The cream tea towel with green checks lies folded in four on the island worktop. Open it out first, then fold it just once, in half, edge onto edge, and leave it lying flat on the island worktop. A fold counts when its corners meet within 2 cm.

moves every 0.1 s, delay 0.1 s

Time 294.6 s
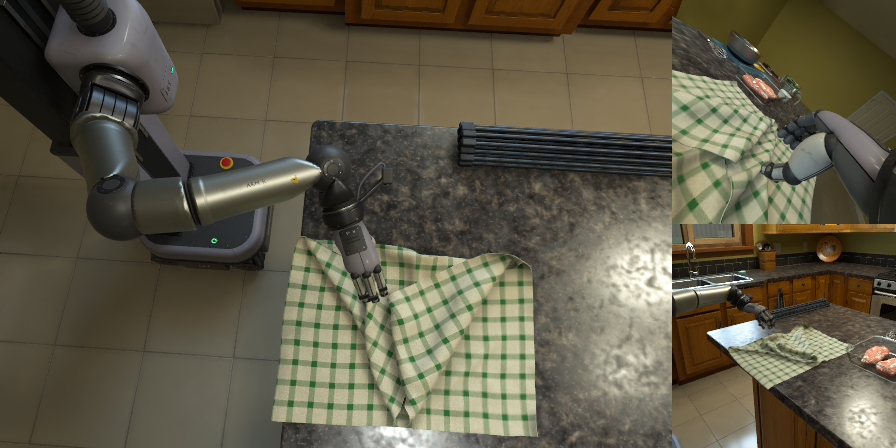C571 R515687294525592468520463409040t512513604i518565605m503566605r490566602e425652310

R499499509
hold
hold
hold
R500500500500498501500t500492500i500508500m500508500r500508500
R501501498501495502500t500483500i500516500m500516500r500517500
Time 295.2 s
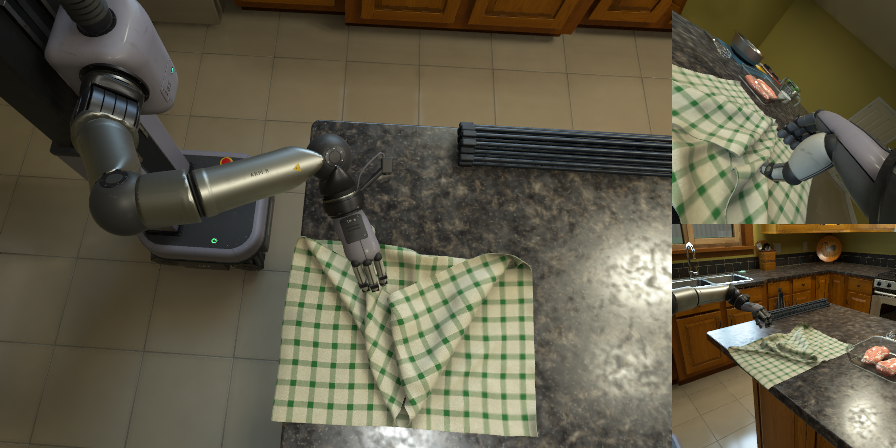C571 R515687296523592467522462410040t512513604i518565605m503566605r490566602e426651312

R503502495502489503500t500477499i500520500m500523500r500521500
R504503493503485504500
R505503491503481505500i500509499r500509499
R506503490503479506500r500504499
R507504490503478506500
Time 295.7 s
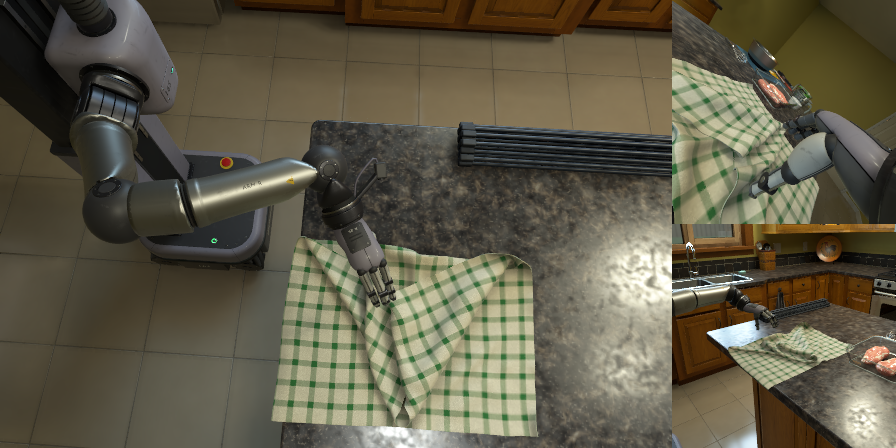C571 R517689294523594473538466414081t512490603i518587605m503589605r490587603e423653309

R507505490503478507500
R507505490504478507500i500501500r500501500
R507504490504478507500
R507504490504478506500
R507504490503477506500
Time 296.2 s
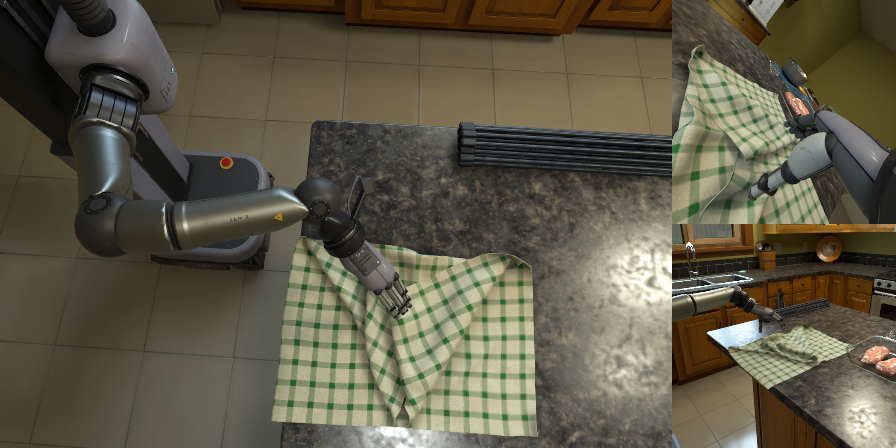C571 R520691290520597485566476429081t512489603i518589604m503590605r490590602e420656306

R507504490503477506500
R507505489503478506500
R507505489503478506500
R507505490503478506500
R507506490502477506500
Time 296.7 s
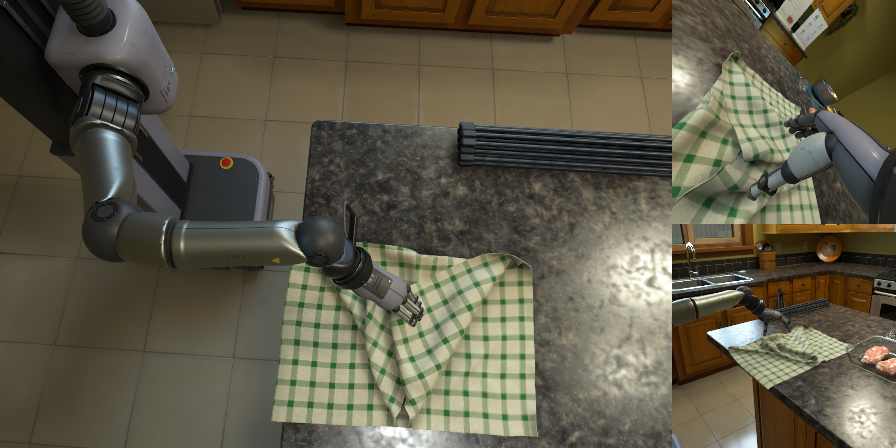C571 R522694286513599496587486452081t512489603i518589604m503590605r490590602e421660305

R508508490501477505500
R508511489499477505500
R508513489498477505500
R507514490497478504500
R506516492497480503500
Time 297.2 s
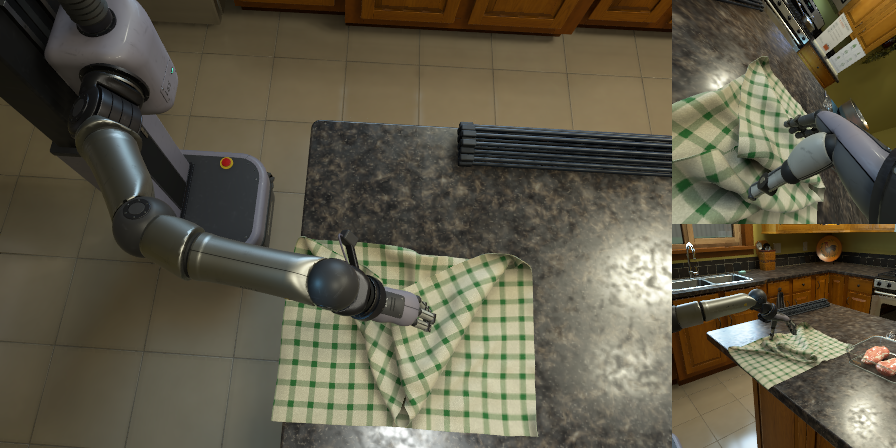C571 R526698281505600500598495483081t512489603i518589604m503590605r490590602e431664308

R503518495498486502500
R502518497
R500515499
R500511500
R499506501
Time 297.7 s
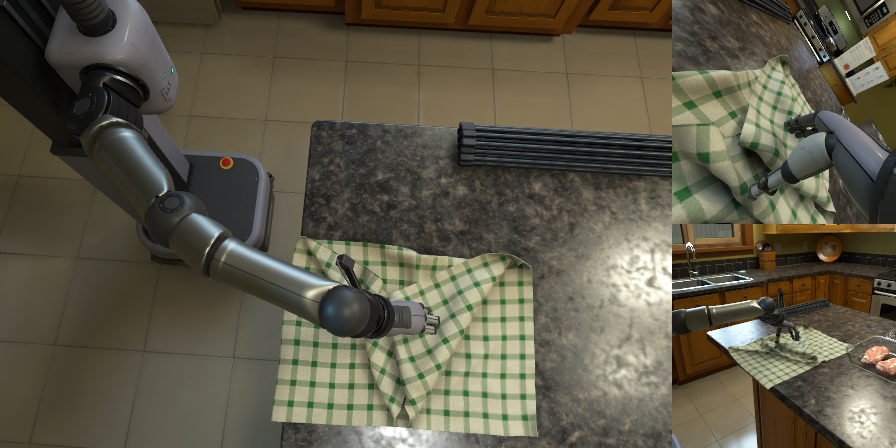C571 R527705278502600499600498501081t512489603i518589604m503590605r490590602e438669312

R499503501
hold
hold
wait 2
R499500501
R499501501
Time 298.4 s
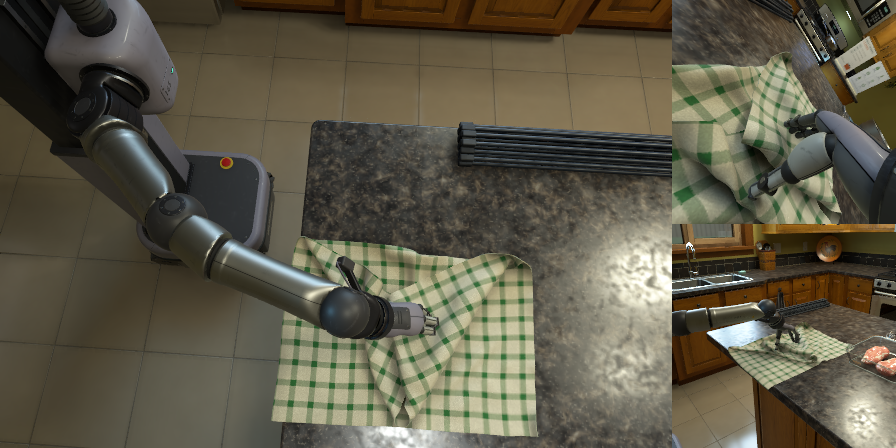C571 R527707278502600498600498501081t512489603i518589604m503590605r490590602e438670312

R499503501
R499503501
R499503501
R499503501
R499503501
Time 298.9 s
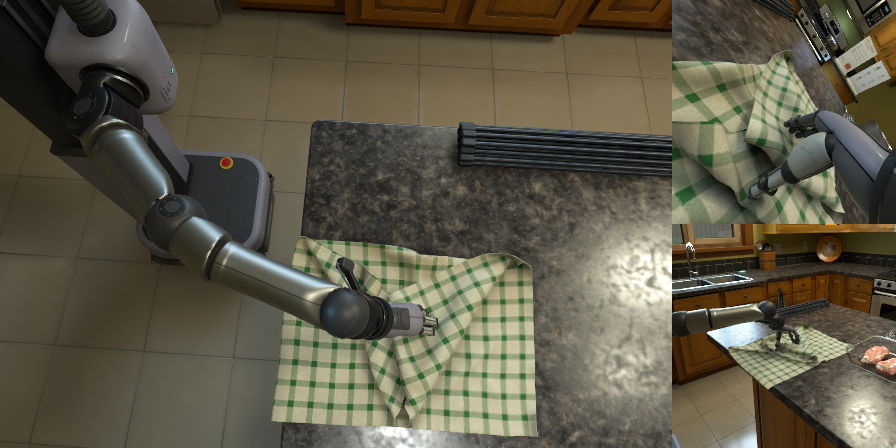C571 R527708278502600499600498501081t512489603i518589604m503590605r490590602e438670311

R499503501
R499502501
R499502501
R499503501
R499503502
